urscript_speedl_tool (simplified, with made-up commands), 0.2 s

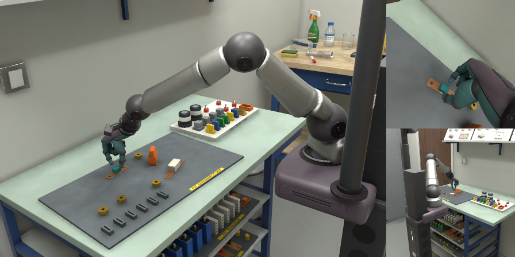R -274 608 1090, 0 100 0, -83 0 56, 15, tips 15 26 124, 15 68 126, 6 43 74, -10 40 66, -22 39 59. Base. Camera 654, -2 41 91, 100 4 0

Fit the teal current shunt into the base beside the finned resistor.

speedl(in_tool([0.001, 0.005, 0.040, 0.00, 0.00, 0.00]), a=5)
rq_move(215)
set_thumb([0.000, 0.000, 0.000])
set_index([0.000, 0.000, 0.000])
set_middle([0.000, 0.000, 0.000])
set_ring([0.000, 0.000, 0.000])
set_little([0.000, 0.000, 0.000])
set_base([0.000, 0.000, 0.00])
